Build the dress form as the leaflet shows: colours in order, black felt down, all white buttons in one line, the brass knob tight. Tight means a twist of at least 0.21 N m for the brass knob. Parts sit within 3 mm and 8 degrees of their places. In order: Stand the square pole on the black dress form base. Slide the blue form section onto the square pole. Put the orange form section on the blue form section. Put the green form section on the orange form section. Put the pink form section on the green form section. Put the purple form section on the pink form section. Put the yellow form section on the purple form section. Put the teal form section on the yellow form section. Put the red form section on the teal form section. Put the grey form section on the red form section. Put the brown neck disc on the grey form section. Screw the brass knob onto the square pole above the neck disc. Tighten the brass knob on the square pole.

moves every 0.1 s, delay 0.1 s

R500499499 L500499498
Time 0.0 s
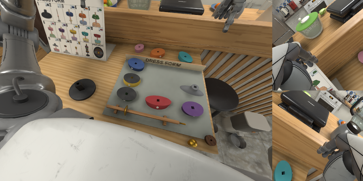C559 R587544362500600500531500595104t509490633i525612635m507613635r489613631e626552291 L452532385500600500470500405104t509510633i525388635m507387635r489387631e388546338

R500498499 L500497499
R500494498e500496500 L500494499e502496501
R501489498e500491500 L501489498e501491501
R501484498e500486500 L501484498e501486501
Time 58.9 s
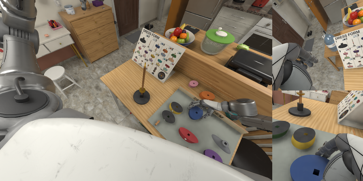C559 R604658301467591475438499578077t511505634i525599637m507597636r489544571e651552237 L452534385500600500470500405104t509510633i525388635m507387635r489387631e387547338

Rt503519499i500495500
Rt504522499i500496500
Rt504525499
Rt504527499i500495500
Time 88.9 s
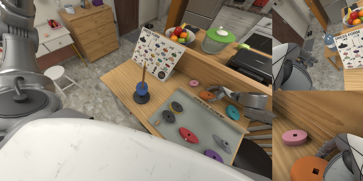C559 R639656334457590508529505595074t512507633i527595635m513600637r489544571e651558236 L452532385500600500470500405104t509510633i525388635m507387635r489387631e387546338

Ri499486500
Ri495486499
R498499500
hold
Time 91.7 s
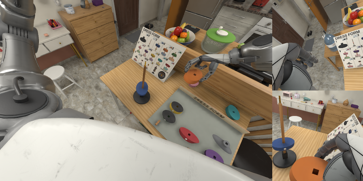C559 R573592334469592475433497574075t511506633i525593635m512600637r489544571e642516258 L452532385500600500470500405104t509510633i525388635m507387635r489387631e387546338

R459472502501482501500
R460472502500482501500
R460472502500482500500
R459471502501482500500
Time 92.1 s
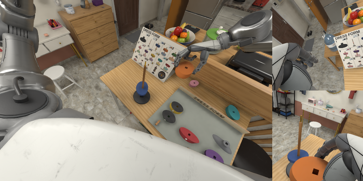C559 R556580335476592468415496553075t511506633i525593635m512600637r489544571e634511270 L452532385500600500470500405104t509510633i525388635m507387635r489387631e388546338

R458471501501482501500
R458472500500482501500
R456474501500484500500
R452478501501486500500
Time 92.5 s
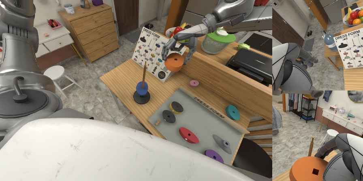C559 R538569336485592464404496529075t511506633i525593635m512600637r489544571e622506284 L452532385500600500470500405104t509510633i525388635m507387635r489387631e388546338

R450487499501491500500
R451495498500496500500
R458499497
R468500498
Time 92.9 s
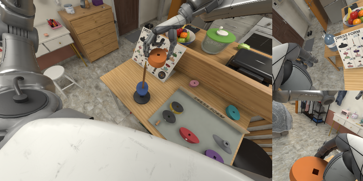C559 R518565336489592462402497520075t511506633i525593635m512600637r489544571e610504295 L452532385500600500470500405104t509510633i525388635m507387635r489387631e388546338

R478500498
R486500498
R491500498
R495500498
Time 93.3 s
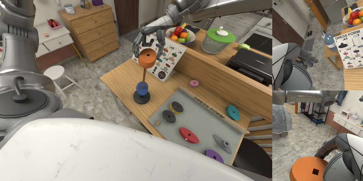C559 R510566336489592463402496520075t511506633i525593635m512600637r489544571e605503298 L452532385500600500470500405104t509510633i525388635m507387635r489387631e388546338

hold
hold
hold
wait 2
R502499497
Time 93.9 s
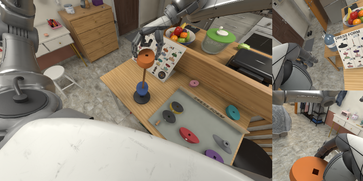C559 R509566336488592463402496520075t511506633i525593635m512600637r489544571e605504298 L452532385500600500470500405104t509510633i525388635m507387635r489387631e388546338

hold
hold
hold
R500498498501499501500
R499498497501498501500
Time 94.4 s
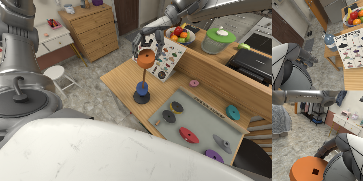C559 R510566336488592463402496520075t511506633i525593635m512600637r489544571e605504298 L452532385500600500470500405104t509510633i525388635m507387635r489387631e388546338

R499499497501498501500
R500500498
R501502499
R501504499
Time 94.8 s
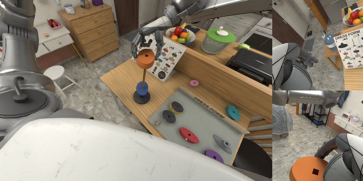C559 R509566335488592464402494518075t511506633i525593635m512600637r489544571e605505298 L452532385500600500470500405104t509510633i525388635m507387635r489387631e388546338

R501506499
R500508498
R500509498
R501509498
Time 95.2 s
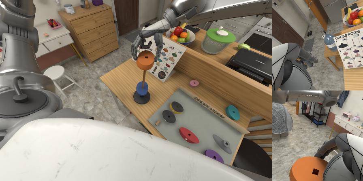C559 R509569335488592464402494518075t511506633i525593635m512600637r489544571e605506299 L452532385500600500470500405104t509510633i525388635m507387635r489387631e388546338

R501508498
R501506498
R501504498
hold
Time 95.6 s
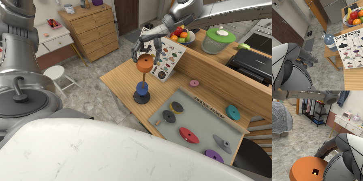C559 R509573335488592464402494518075t511506633i525593635m512600637r489544571e605508300 L452532385500600500470500405104t509510633i525388635m507387635r489387631e388546338

R501500498
hold
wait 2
R500500499
R500502500499500500500
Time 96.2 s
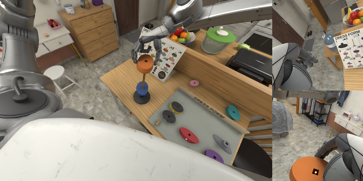C559 R509574335488592464402494518075t511506633i525593635m512600637r489544571e605508300 L452532385500600500470500405104t509510633i525388635m507387635r489387631e388546338

R501502499499499500500
R501501498
R501501498500501500500
R501501499500504500500
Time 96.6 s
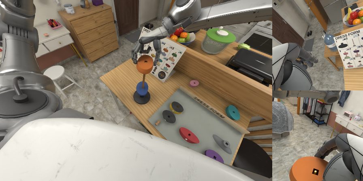C559 R509575335488592463402495518075t511506633i525593635m512600637r489544571e605509300 L452532385500600500470500405104t509510633i525388635m507387635r489387631e388546338

R501501499500501500500
R501500498501496500500
R501501498501498500500
R501501498500503500500
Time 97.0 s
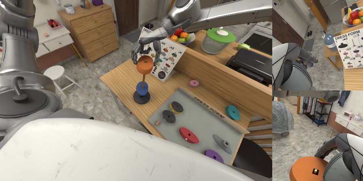C559 R509576336489592463402495517075t511506633i525593635m512600637r489544571e605510301 L452532385500600500470500405104t509510633i525388635m507387635r489387631e388546338

R501502498
R501502498500499500500
R501502498
R500502498
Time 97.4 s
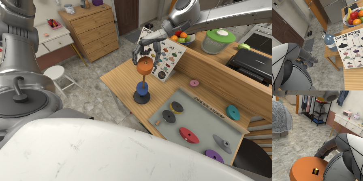C559 R509577336488592463402495518075t511506633i525593635m512600637r489544571e605510301 L452532385500600500470500405104t509510633i525388635m507387635r489387631e388546338

hold
hold
hold
R501503498
R501509498
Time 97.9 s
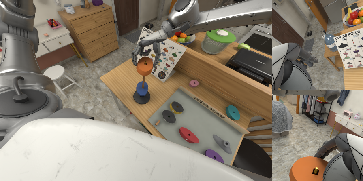C559 R509577335488592463402495518075t511506633i525593635m512600637r489544571e605511301 L452532385500600500470500405104t509510633i525388635m507387635r489387631e388546338

R501517499
R501524500
R501533499
R500539497
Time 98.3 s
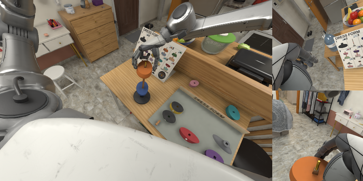C559 R509586336488592463402495518075t511506633i525593635m512600637r489544571e605517303 L452532385500600500470500405104t509510633i525388635m507387635r489387631e388546338

R501542497
R502543498
R501542499
R501541499
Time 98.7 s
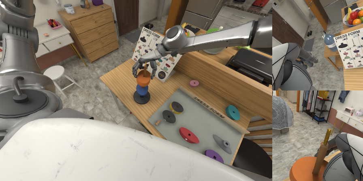C559 R509605335488592462402495518075t511506633i525593635m512600637r489544571e605530307 L452532385500600500470500405104t509510633i525388635m507387635r489387631e388546338

R500537499
R500532500
R500523499
R501516499
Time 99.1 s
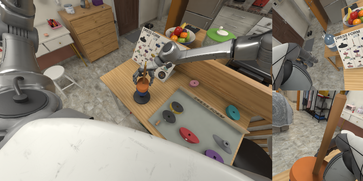C559 R509621336488592462402495518075t511506633i525593635m512600637r489544571e603540308 L452532385500600500470500405104t509510633i525388635m507387635r489387631e388546338

R501509498
R501505498
hold
R501500499
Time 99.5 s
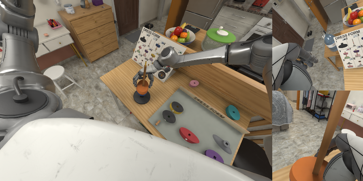C559 R509625336488592463402495518075t511506633i525593635m512600637r489544571e603542309 L452532385500600500470500405104t509510633i525388635m507387635r489387631e388546338

hold
hold
Rt499492500i500507500m494507498
Rt498486500i499506500
Ri498507500
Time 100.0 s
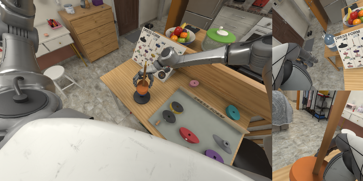C559 R509625336488592463402495518081t511503633i526595635m509604636r489544571e603542309 L452532385500600500470500405104t509510633i525388635m507387635r489387631e388546338

Rt498488498i499505500
Rt500498500
R500499498t500502500i501502500
Rt501505501i501502500
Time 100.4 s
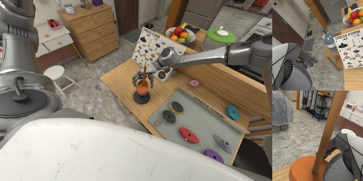C559 R509625336488592463402495518098t509490633i524602635m507607635r489544571e603542309 L452532385500600500470500405104t509510633i525388635m507387635r489387631e388546338

hold
Ri500502500
Ri500502500
hold
Ri500502500
R501497499i500502500
R502488505
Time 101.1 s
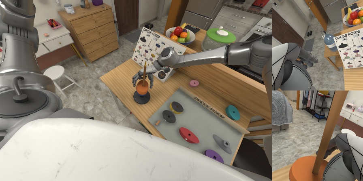C559 R509625336488592463402495518096t509494633i525606635m507607635r489544571e603542309 L452532385500600500470500405104t509510633i525388635m507387635r489387631e388546338

R503478513
R504473525
R505473535
R506479537
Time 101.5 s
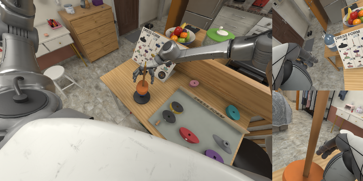C559 R510616344488592463402495518097t509494633i525607635m507607635r489544571e600537310 L452532385500600500470500405104t509510633i525388635m507387635r489387631e388546338

R506487532
R504492523
R504494516
R503496508
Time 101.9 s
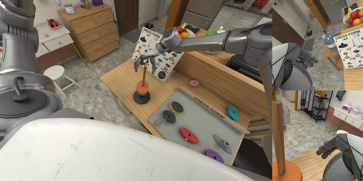C559 R512611357488592463402495518097t509494633i525607635m507607635r489544571e595538312 L452532385500600500470500405104t509510633i525388635m507387635r489387631e388546338

R502497503
hold
hold
hold
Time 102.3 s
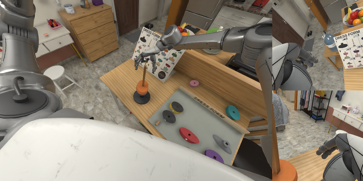C559 R513610359488592463402495518097t509494633i525607635m507607635r489544571e594538313 L452532385500600500470500405104t509510633i525388635m507387635r489387631e388546338

B500501497
B501505486
B502509472
B503514458
B504518446
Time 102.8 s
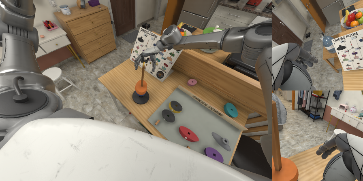C559 R513610359488592463402495518097t509494633i525607635m507607635r489544571e595538312 L452532385500600500470500405104t509510633i525388635m507387635r489387631e389546340

B505521436
B505522431
B505523428
B506523428
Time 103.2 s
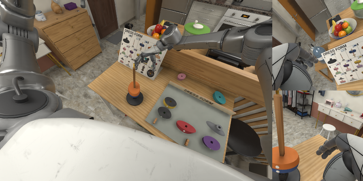C559 R513610359488592463402495518097t509494633i525607635m507607635r489544571e596538310 L452532385500600499470500405104t509510633i525388635m507387635r489387631e390546341

B506522432
B504519440
B503516451
B503512463
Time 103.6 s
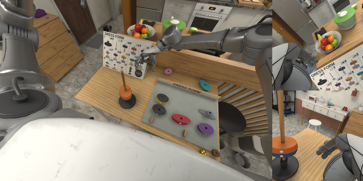C559 R513610359488592463402495518097t509494633i525607635m507607635r489544571e595538311 L452532385500600499470499405104t509510633i525388635m507387635r489387631e389546339

B502507477
hold
hold
hold
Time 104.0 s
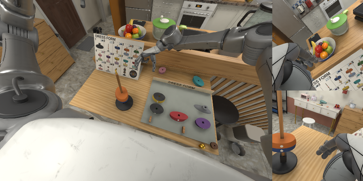C559 R513610359488592463402495518097t509494633i525607635m507607635r489544571e595538312 L452532385500600499470499405104t509510633i525388635m507387635r489387631e388546337

hold
hold
hold
R501499499
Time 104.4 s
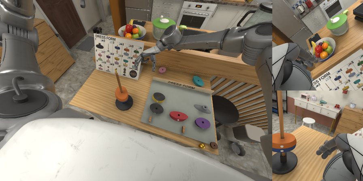C559 R513610359488592463402495518097t509494633i525607635m507607635r489544571e594538313 L452532385500600500470500405104t509510633i525388635m507387635r489387631e388546338

hold
hold
Rt500498500i499498501m500504500
Rt499489497i500506499m500510499
Ri500507498m500510499
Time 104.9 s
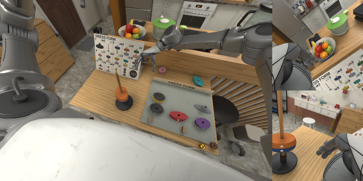C559 R513610359488592463402495518103t509491633i525608636m507612635r489544571e594538313 L452532385500600500470500405104t509510633i525388635m507387635r489387631e388546338

Ri501509498m500508500
Ri500506498m500505500
Ri500504499
Ri500504498
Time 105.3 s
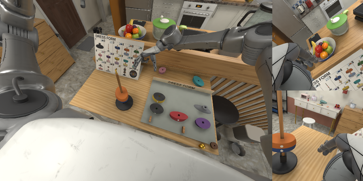C559 R513610359488592463402495518104t508484630i525617633m507620635r489544571e594538313 L452532385500600500470500405104t509510633i525388635m507387635r489387631e388546338

hold
hold
R505504488500502500500
R510510475500503499500
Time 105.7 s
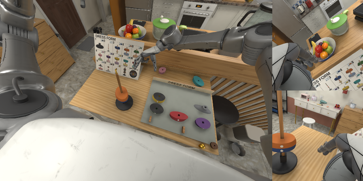C559 R514611358488592463402495519104t508483630i525616633m507621635r489544571e596537312 L452532385500600500470500405104t509510633i525388635m507387635r489387631e388546337

R516515464501505499500
R519519457501506499500
R520521455500507499500
R520522455500507499500
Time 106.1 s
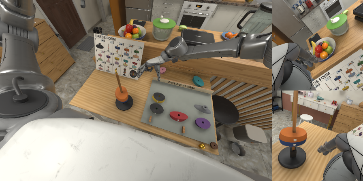C559 R520619341487593465404497528104t508483630i525616633m507621635r489544571e610536304 L452532385500600500470500405104t509510633i525388635m507387635r489387631e388546338

R519522456500507499500
R518522455500506499500
R518522454500506498500
R519522455500506498500
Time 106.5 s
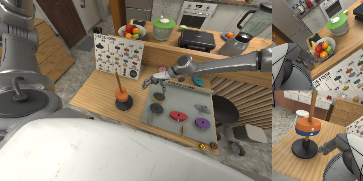C559 R528629322485593467407499538104t508483630i525616633m507621635r489544571e622537295 L452532385500600500470500405104t509510633i525388635m507387635r489387631e388546338

R516519461500506499500
R513514469500504499500
R509510478500503499500
R505507486
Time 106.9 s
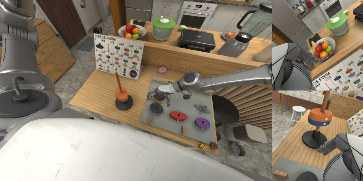C559 R534636309484594469410500544104t508483630i525616633m507621635r489544571e628538289 L452532385500600500470500405104t509510633i525388635m507387635r489387631e388546338

R503504491500501500500
R502502494
hold
R501499499
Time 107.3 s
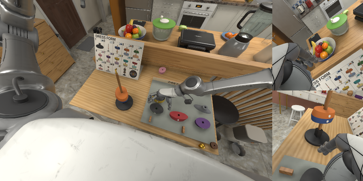C559 R535637306484594469411500545104t508483630i525616633m507621635r489544571e629539287 L452532385500600500470500405104t509510633i525388635m507387635r489387631e388546338

hold
hold
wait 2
R500509498
R500520498
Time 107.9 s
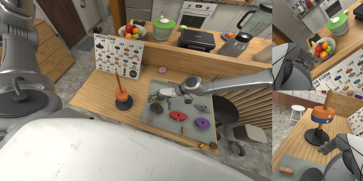C559 R535639307484594469411500545104t508483630i525616633m507621635r489544571e629540288 L452532385500600500470500405104t509510633i525388635m507387635r489387631e388546338

R499527499501499500500
R499529499
R499526498
R500520498
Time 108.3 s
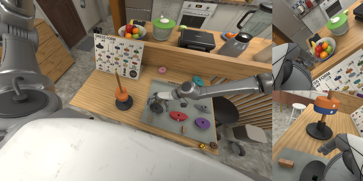C559 R534651306484594469410500544104t508483630i525616633m507621635r489544571e628551288 L452532385500600500470500405104t509510633i525388635m507387635r489387631e388546338

R500514499
R500509499
R501505499
R501502499
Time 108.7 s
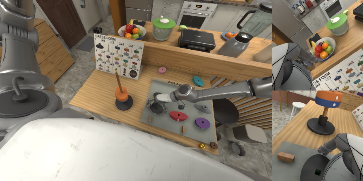C559 R534656306485594469410500544104t508483630i525616633m507621635r489544571e627556288 L452532385500600500470500405104t509510633i525388635m507387635r489387631e388546338

R501501499
hold
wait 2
Rt501509503i500498501m500491501
hold
